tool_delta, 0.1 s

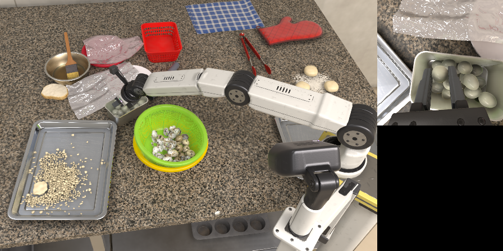R -200 1058 1013, -50 79 35, 57 0 82, 22. Camera 1134, 4 76 65, 100 -5 0

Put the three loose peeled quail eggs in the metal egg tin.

R492500510500500500498
